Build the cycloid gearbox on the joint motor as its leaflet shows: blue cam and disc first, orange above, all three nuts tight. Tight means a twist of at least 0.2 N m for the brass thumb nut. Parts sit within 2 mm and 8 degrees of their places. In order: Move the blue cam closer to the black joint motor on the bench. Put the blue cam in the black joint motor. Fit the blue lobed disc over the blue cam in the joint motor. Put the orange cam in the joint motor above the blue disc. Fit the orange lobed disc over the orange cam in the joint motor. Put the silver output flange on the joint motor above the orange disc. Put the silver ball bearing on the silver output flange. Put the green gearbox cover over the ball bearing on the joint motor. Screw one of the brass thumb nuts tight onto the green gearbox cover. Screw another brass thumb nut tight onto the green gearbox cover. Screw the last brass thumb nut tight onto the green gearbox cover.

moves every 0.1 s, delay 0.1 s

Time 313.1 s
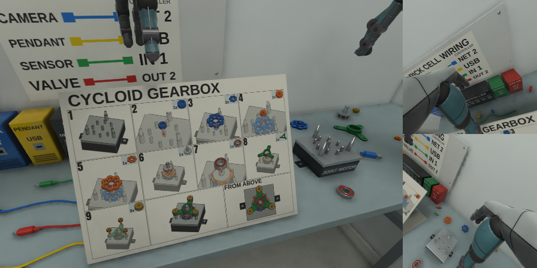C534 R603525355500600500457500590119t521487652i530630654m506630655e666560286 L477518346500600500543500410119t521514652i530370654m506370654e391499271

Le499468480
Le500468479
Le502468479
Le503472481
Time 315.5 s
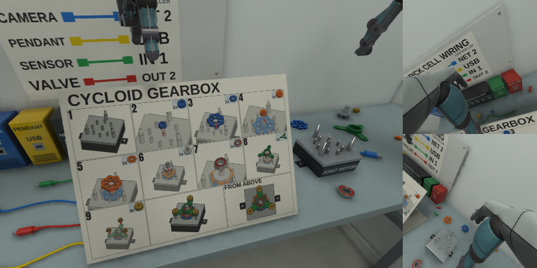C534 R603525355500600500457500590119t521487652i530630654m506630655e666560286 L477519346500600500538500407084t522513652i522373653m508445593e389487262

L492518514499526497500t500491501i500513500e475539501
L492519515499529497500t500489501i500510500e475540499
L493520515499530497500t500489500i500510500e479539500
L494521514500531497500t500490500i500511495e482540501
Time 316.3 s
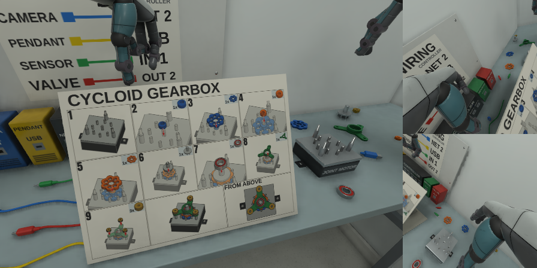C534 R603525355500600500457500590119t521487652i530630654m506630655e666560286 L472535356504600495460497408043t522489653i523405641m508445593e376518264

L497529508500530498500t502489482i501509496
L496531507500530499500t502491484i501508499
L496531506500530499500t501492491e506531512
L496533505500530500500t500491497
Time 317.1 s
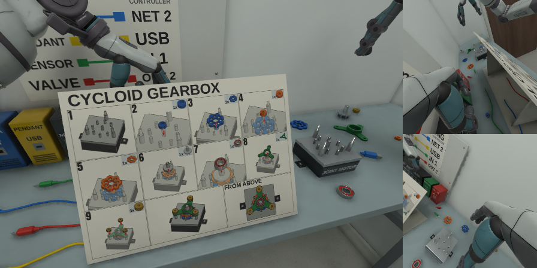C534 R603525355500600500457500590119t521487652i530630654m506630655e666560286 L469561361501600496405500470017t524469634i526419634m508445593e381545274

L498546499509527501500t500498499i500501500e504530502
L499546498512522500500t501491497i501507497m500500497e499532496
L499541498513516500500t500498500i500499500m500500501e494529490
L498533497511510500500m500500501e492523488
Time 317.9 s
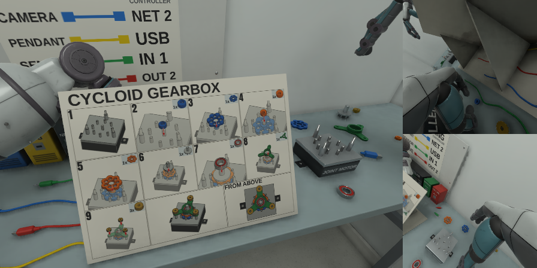C534 R603525355500600500457500590119t521487652i530630654m506630655e666560286 L468589361503598521401500514014t524466633i526418635m508445593e379563269

hold
hold
hold
L506509501
L512517503
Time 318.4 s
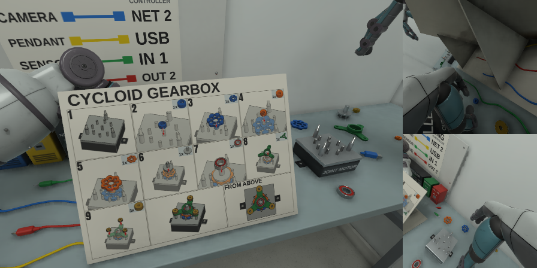C534 R603525355500600500457500590119t521487652i530630654m506630655e666560286 L468590361504598522401500515014t524466633i526418635m508445593e379564269

L512520503
L507515502
L503511500501500500500
L501508499
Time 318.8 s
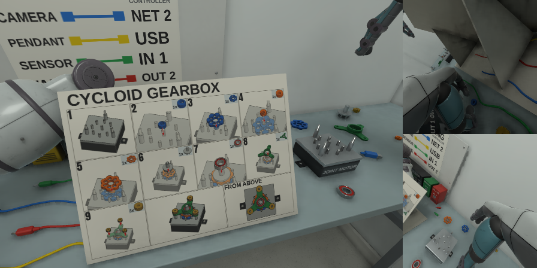C534 R603525355500600500457500590119t521487652i530630654m506630655e666560286 L472597362503598522401500515014t524466633i526418635m508445593e381568270

L500506499
L500504499
hold
hold
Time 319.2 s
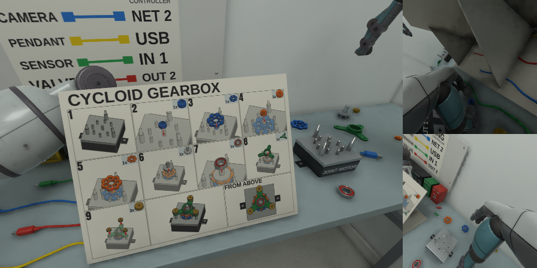C534 R603525355500600500457500590119t521487652i530630654m506630655e666560286 L472599361503597522401500515014t524466633i526418635m508445593e380569270

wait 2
Lt500498500i500502500
L500501500t500495500i501505500
hold
Li501505500
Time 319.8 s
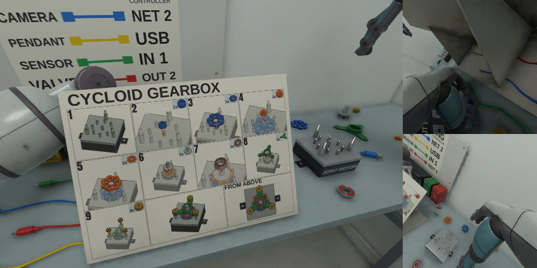C534 R603525355500600500457500590119t521487652i530630654m506630655e666560286 L472599361503597522401500515008t524462633i526422635m508445593e380569270

Li500505500
Lt500499500i500505500
Lt500498500i500505500
Lt500497500i501505500
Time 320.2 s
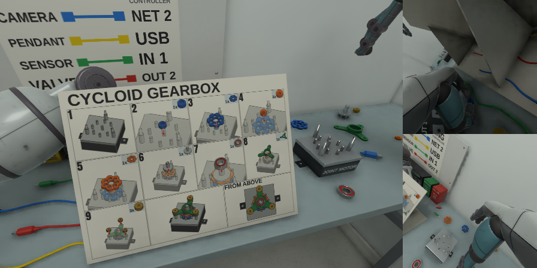C534 R603525355500600500457500590119t521487652i530630654m506630655e666560286 L472599361503597522401500515004t524461633i527427635m508445593e380569270

Lt500501500i500501500
L500500500t500499499i500501499m500500499
Lt500497498i500502498m500500497
Lm500501496
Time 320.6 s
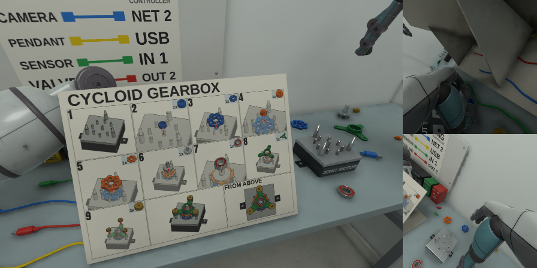C534 R603525355500600500457500590119t521487652i530630654m506630655e666560286 L472599361503597522401500515003t524460633i527428635m508445592e380569270

Lt501496499i501503499m500500496
Lt501496499i501504499m500500496
Lt501495499m500500496
L500499500t501494498i501505498m500500496
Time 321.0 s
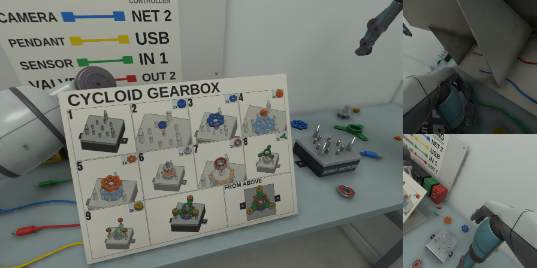C534 R603525355500600500457500590119t521487652i530630654m506630655e666560286 L472599361503597522401500515002t524460633i527429635m508446586e380569270

L500492500t501493498i501506498m500500496
L500481500499499500500t501493497i501507497e499488502
L499469501497498499500t501492497e501482505
L498459502494497497500i501508496e503479508
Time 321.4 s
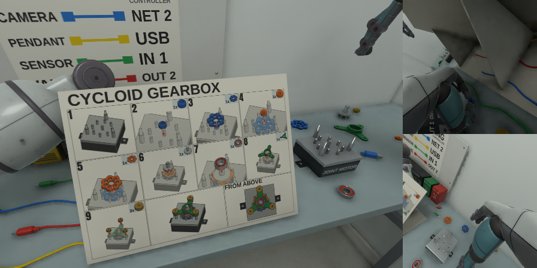C534 R603525355500600500457500590119t521487652i530630654m506630655e666560286 L472593361504598521401501514002t524459634i527429636m508446582e381565271

L500451502491496497500t501491496i501509496m500499499e506475511
L502445502489493497500e508471513
L508441501490489498500t501490495i502510495m500499498e508465512
L513440498492484500500e505463508
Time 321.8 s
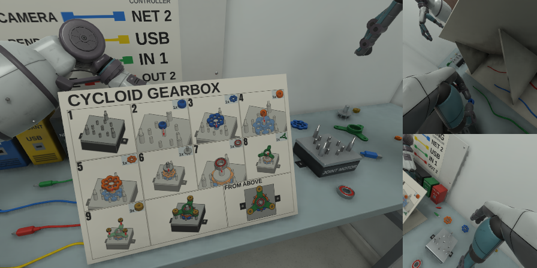C534 R603525355500600500457500590119t521487652i530630654m506630655e666560286 L473571361506599508400506503002t524459634i527429636m508445581e383554275

L520441496495479502500e503458505
L524445495497475503500t502489495i502510494m500500498e502455502
L528448494499472504500e503451500
L530451493500471504500e505449499
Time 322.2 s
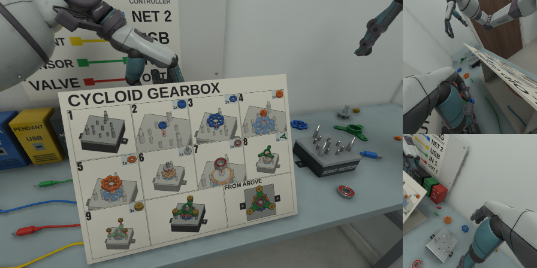C534 R603525355500600500457500590119t521487652i530630654m506630655e666560286 L482548360500600503405501470002t524459634i527429636m509444579e385535277

L531455490501470505500e508446498
L530459487501470505500e513444498
L530463484501470506500e517443497
L529468482502470506500e520444496
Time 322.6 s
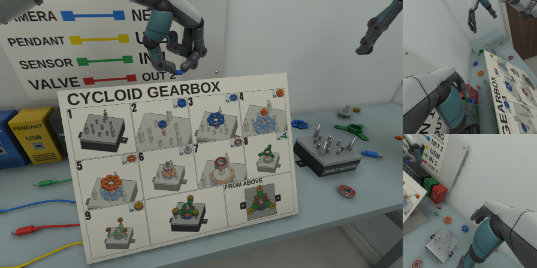C534 R603525355500600500457500590119t521487652i530630654m506630655e666560286 L493531355491600501426495433002t524459634i527429636m509444579e390512276

L530476480502470506500e525445496
L531481479502471506500e530447497
L531486476501471507500e537448498
L531488475500471507500e543449498
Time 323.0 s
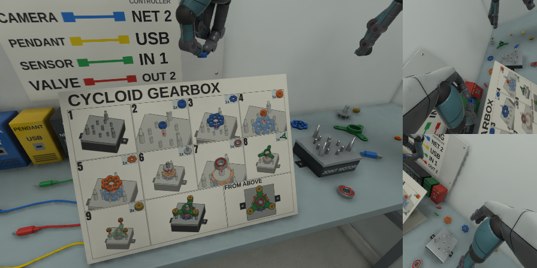C534 R603525355500600500457500590119t521487652i530630654m506630655e666560286 L505523346483598498460491409002t524459634i527429636m509444579e402491275

L531491473500470507500
L531493471499470507500
L530497470499471507500
L529501470499471506500e553467498
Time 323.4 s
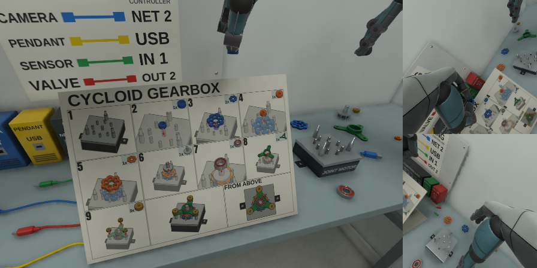C534 R603525355500600500457500590119t521487652i530630654m506630655e666560286 L517520334477597488502488401002t524459634i527429636m509444579e421473275

L528510469500471505500e551473498
L526519468501471504500e548480499
L520536468503476503500e536490502
L515547470506482501500e525497505
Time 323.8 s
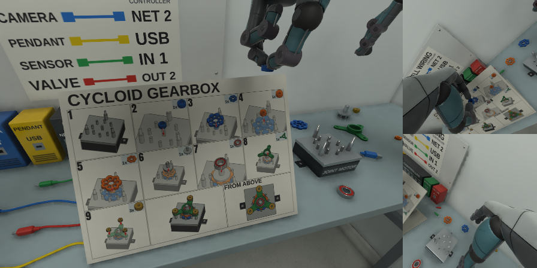C534 R603525355500600500457500590119t521487652i530630654m506630655e666560286 L528527321478596482540492409002t524459634i527429636m509444579e439465274

L508546477506489500500e514502506
L503535485505494499500e508503505
L501523491504497499500
L501515493503498499500
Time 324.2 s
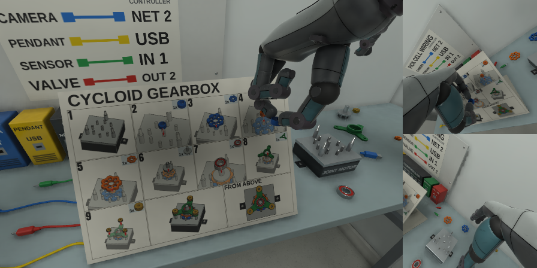C534 R603525355500600500457500590119t521487652i530630654m506630655e666560286 L530543314480597488550499413002t524459634i527429636m509444579e444466276

L501508496
hold
hold
L500500500
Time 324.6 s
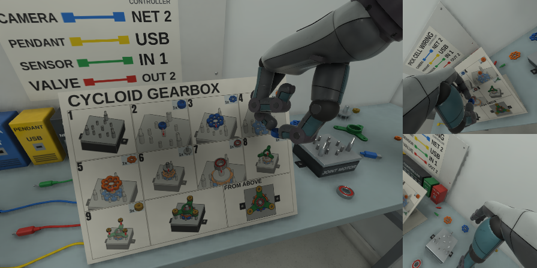C534 R603525355500600500457500590119t521487652i530630654m506630655e666560286 L530545313481597488551500414002t524459634i527429636m509444579e444466276

B500499500
B499496500
B498490500
B496483499
B495477499
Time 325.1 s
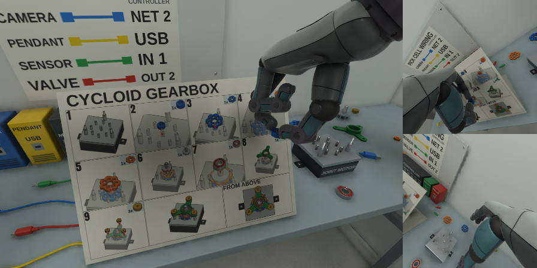C534 R603525355500600500457500590119t521487652i530630654m506630655e668560286 L530545313481598488551500414002t524459634i527429636m509444579e446466277

B493471499
B493467500
B492465499
B492464499
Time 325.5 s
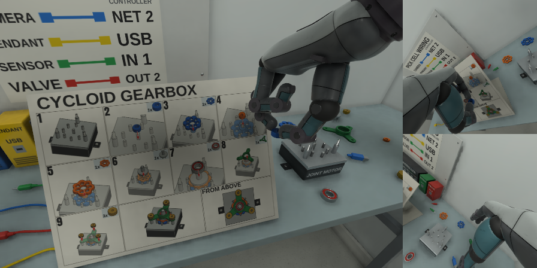C534 R603525355500600500457500590119t521487652i530630654m506630655e668560286 L530545313481597488551500414002t524459634i527429636m509444579e446466277

B492464499
B492466500
B493469499
B494474499
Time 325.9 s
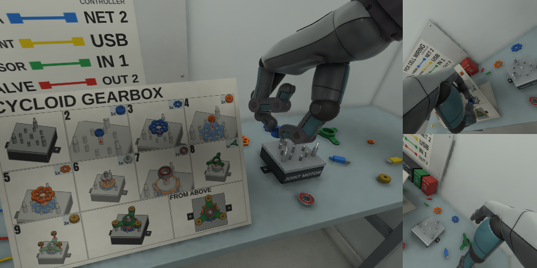C534 R603525355500600500457500590119t521487652i530630654m506630655e667560286 L530545313481597488551500414002t524459634i527429636m509444579e445466277

B496480499
B497486500
hold
hold
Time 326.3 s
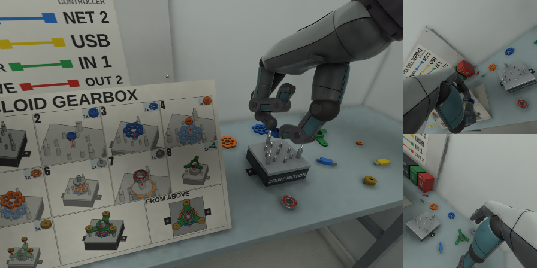C534 R603525355500600500457500590119t521487652i530630654m506630655e666560286 L530545313480597488551500414002t524459634i527429636m509444579e444466276

hold
hold
hold
hold
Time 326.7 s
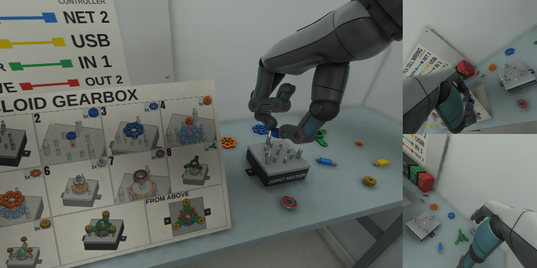C534 R603525355500600500457500590119t521487652i530630654m506630655e666560286 L530545313481597488551500414002t524459634i527429636m509444579e444466277

hold
hold
hold
L499512500
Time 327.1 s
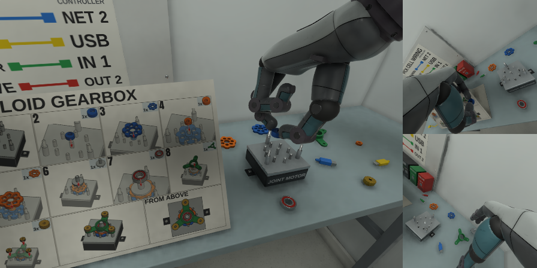C534 R603525355500600500457500590119t521487652i530630654m506630655e666560286 L530545313481597488551500414002t524459634i527429636m509444579e444466277

L499527501
L497545501
L497555500e505520517
L497560498e509521517
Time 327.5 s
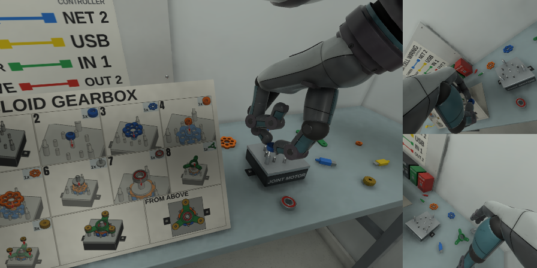C534 R603525355500600500457500590119t521487652i530630654m506630655e666560286 L529558313481597488551500414002t524459634i527429636m509444579e445472282

L499560497e510526520
L500560499e503548531
L500558502e494569538
L499548503e492567532
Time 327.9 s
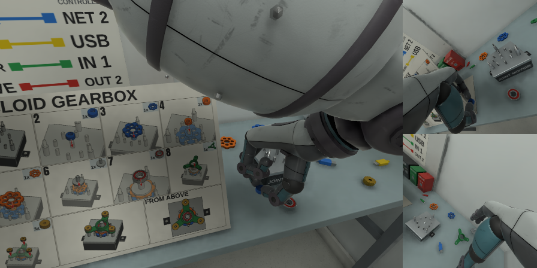C534 R603525355500600500457500590119t521487652i530630654m506630655e666560286 L529582313480597488551500414002t524459634i527429636m509444579e446491294

L498534502e494552521
L499521500e496537513
L500514498e497529509
L500510499e498521506
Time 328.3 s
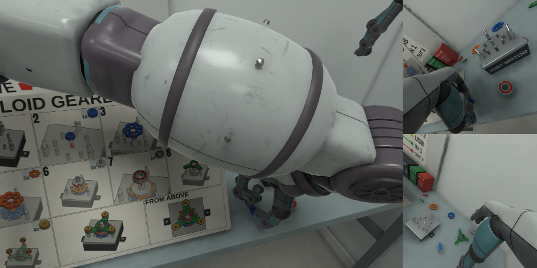C534 R603525355500600500457500590119t521487652i530630654m506630655e666560286 L529595313481597488551500414002t524459634i527429636m509444579e444508300

L500507500e497518505
L500504500
hold
hold
